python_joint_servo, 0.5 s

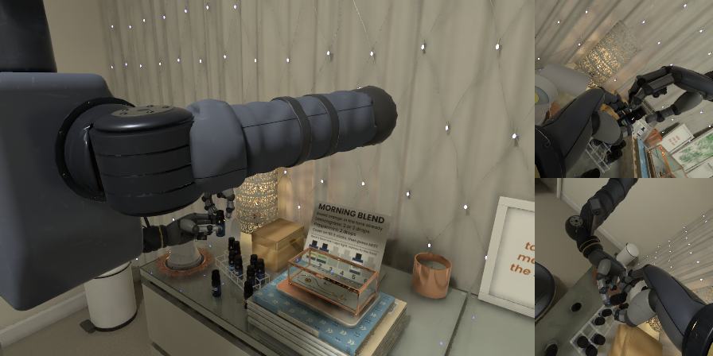R joints 96 26 -107 104 104 -40 -20, 446 40 213, 0 0 -100, 0 100 0, 39, tips 15 20 124, 24 73 125, 7 73 125, -10 40 66, -21 39 60. L joints 49 47 -110 118 115 64 25, 443 47 171, 43 -90 -2, -90 -43 -1, 18, tips 15 -30 124, 24 -64 125, 7 -64 126, -10 -43 56, -22 -42 50. Torso joints 748. Base. Camera -145 -527 545, 78 55 -28, 57 -82 -1
right.servo_j([1.670, 0.451, -1.862, 1.812, 1.815, -0.691, -0.353])
right.gripper.move(0.039)
right.move_thumb(0.015, 0.020, 0.124)
right.move_index(0.024, 0.073, 0.125)
right.move_middle(0.007, 0.073, 0.125)
right.move_ring(-0.010, 0.040, 0.066)
right.move_little(-0.021, 0.039, 0.060)
left.servo_j([0.859, 0.816, -1.917, 2.063, 2.015, 1.118, 0.445])
left.gripper.move(0.018)
left.move_thumb(0.015, -0.030, 0.124)
left.move_index(0.024, -0.064, 0.125)
left.move_middle(0.007, -0.064, 0.126)
left.move_ring(-0.010, -0.043, 0.056)
left.move_little(-0.022, -0.042, 0.050)
torso.move(0.748)
base.move(0.000, 0.000, 0.000)

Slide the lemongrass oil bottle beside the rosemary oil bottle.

right.servo_j([1.462, 0.292, -1.588, 1.453, 2.094, -1.297, -1.302])
right.gripper.move(0.027)
right.move_thumb(0.015, 0.025, 0.124)
right.move_index(0.024, 0.066, 0.125)
right.move_middle(0.007, 0.066, 0.125)
right.move_ring(-0.010, 0.040, 0.065)
left.servo_j([0.855, 0.816, -1.911, 2.066, 2.016, 1.116, 0.439])
left.gripper.move(0.003)
left.move_thumb(0.018, -0.059, 0.112)
left.move_index(0.022, -0.048, 0.119)
left.move_middle(0.005, -0.047, 0.118)
left.move_ring(-0.010, -0.043, 0.055)
left.move_little(-0.021, -0.041, 0.051)
